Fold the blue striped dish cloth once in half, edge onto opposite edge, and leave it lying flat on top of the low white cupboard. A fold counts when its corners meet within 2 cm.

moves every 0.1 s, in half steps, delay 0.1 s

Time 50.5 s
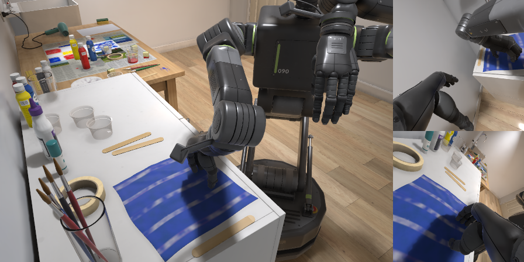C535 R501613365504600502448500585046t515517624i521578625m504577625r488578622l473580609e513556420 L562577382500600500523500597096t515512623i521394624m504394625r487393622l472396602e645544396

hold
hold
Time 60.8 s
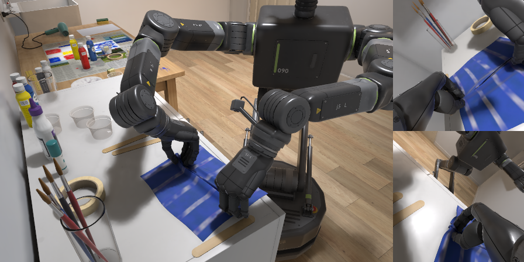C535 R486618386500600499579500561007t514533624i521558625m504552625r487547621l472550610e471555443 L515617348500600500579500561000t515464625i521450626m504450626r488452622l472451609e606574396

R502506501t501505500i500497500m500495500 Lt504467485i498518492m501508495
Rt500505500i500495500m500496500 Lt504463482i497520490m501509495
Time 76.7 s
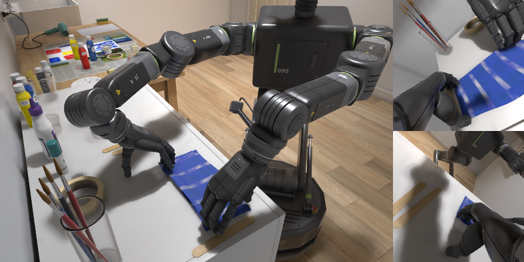C535 R466617377494600496586507551079t515500624i521593625m504593625r487595622l473594607e481566431 L513616344506600503586493551079t515501624i521406625m504406625r488405622l472404607e592572403

Lm500498501
Li499500500m500497501
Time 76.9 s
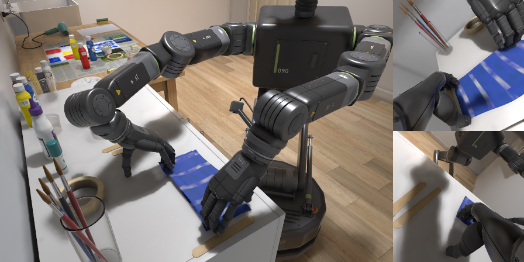C535 R466617377494600496586507551079t515500624i521594625m504593625r487595622l473594607e481566431 L513616344506600503586493551079t515501624i521406625m504406625r488405622l472404607e592572403

Rm500503501
R500498500 L507500504
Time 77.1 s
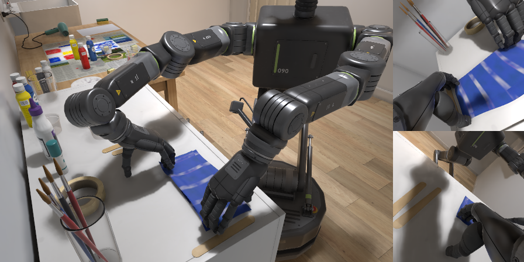C535 R466617377494600496586507551079t515500624i521594625m504593625r487595622l473594607e481566431 L513616344506600503586493551079t515501624i521406625m504406625r488405622l472404607e592572403

R502484501m501504501 L507488504m500497501
R505462506i500501501 L509466504
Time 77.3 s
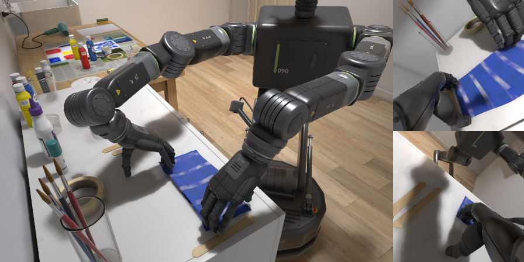C535 R465615377493600496586508551081t515500624i521595625m504596626r487595622l473594607e482566431 L513615344507600504586492551081t515501624i520406625m504404626r488405622l472404607e591571403

R510436514498500503500i500500501m500501500 L515438506
R518420524m500498499 L524422507501500498500m500501499
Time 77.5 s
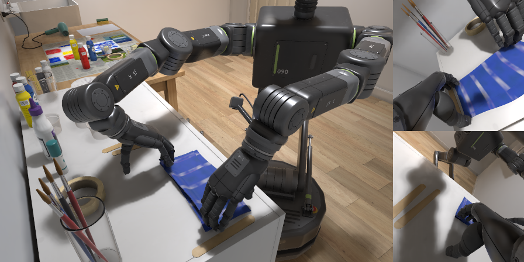C535 R466608378492600495586509551081t515500624i521595626m504596626r487595622l473594607e479560434 L515608344508600504586491551081t515501624i520406625m504404626r488405622l472404607e592568403

R526420532i500499500 L534420506i501500500m500502499
R530430537i500499500e470456545 L543430505503500499500
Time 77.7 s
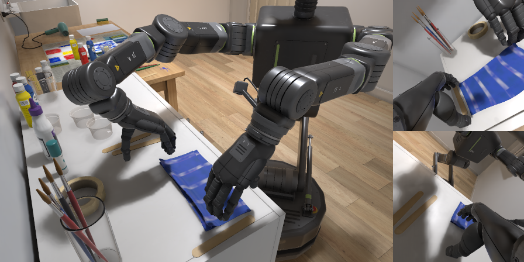C535 R468601380492600495585509551080t515500624i521595626m504595625r487595622l473594607e476553439 L517602344508600504586491551080t515501624i521406625m504405625r488405622l472404607e593564403

R534440542e468458551 L552436502
R532450541500500500500e475462548 L549448502
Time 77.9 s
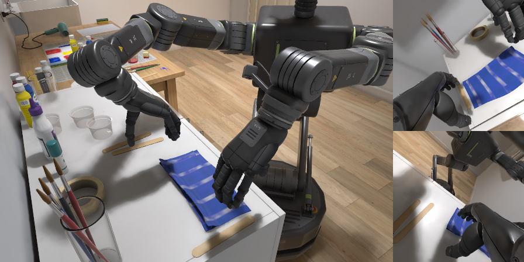C535 R472594386492600495585510551080t515500624i521594626m504594625r487595622l473594607e472548445 L523594344508600505585490551080t515501624i521406625m504405625r488405622l472404607e599560400

R529464536e481474538 L541462504501500498500
R519476525500500500500e488488521 L528476505
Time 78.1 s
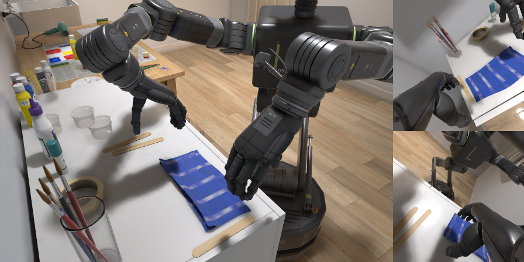C535 R474591388491599495585510551080t515500624i521594626m504594625r487595622l473594607e470544450 L526591344509599505585490551080t515501624i521406625m504405625r488405622l472404607e604558398

hold
hold
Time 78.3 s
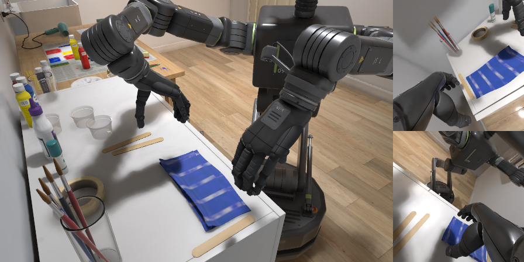C535 R475590390491599495585510551080t515500624i521594626m504594625r487595622l473594607e469544451 L528589344509599505585489551080t515501624i521406625m504405625r488405622l472404607e606558398

hold
hold
